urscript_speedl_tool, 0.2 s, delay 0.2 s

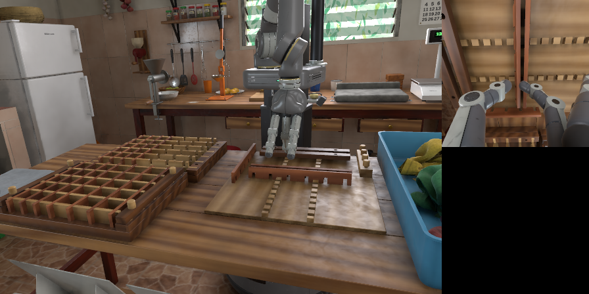R 191 305 934, 0 100 0, -39 0 -92, 14, tips 0 -20 176, 30 125 157, 0 18 178, -30 125 157. Base. Camera 418, -2 30 95, 100 6 0

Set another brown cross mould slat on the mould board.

speedl(in_tool([0.009, 0.000, 0.063, 0.00, 0.00, 0.00]), a=5)
rq_move(232)
set_thumb([0.000, 0.000, 0.000])
set_index([0.000, 0.000, 0.000])
set_middle([0.000, 0.000, 0.000])
set_ring([0.000, 0.000, 0.000])
set_base([0.000, 0.000, 0.00])
